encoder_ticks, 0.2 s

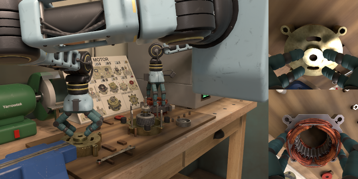R joints 89 52 -102 93 -91 78 77, 506 -265 77, -1 0 -100, -81 59 0, 96, tips 20 -56 131, 19 57 132, -19 57 132, -19 -57 132. L joints 81 50 -97 108 -100 78 -75, 445 183 52, 0 0 -100, -70 -71 0, 29, tips 18 23 109, 19 -22 109, -19 -23 109, -19 23 109. Torso joints 766. Base. Camera -135 573 318, 67 -72 -18, -74 -68 0
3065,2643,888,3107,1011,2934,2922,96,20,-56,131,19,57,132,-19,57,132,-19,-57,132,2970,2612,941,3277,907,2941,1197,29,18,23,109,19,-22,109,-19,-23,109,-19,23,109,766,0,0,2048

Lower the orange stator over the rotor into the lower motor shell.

3118,2653,903,3163,1033,2982,2976,82,19,-28,132,19,16,131,-19,16,130,-19,-16,132,2971,2617,940,3284,905,2940,1200,29,18,22,109,19,-23,109,-19,-24,108,-19,23,108,767,0,0,2048
